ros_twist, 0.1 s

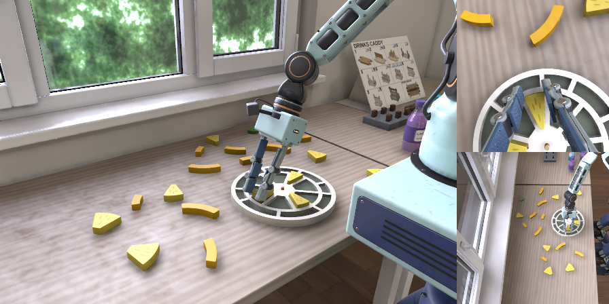R 404 62 54, 0 42 -91, 100 0 0, 32. Base. Camera -126 521 466, 74 -53 -42, -58 -81 0

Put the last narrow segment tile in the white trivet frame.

twist: {linear: {x: -0.003, y: -0.002, z: -0.025}, angular: {x: 0.00, y: 0.00, z: 0.00}}
gripper: {position: 0.027}
cmd_vel: {linear: {x: 0.000, y: 0.000}, angular: {z: 0.00}}
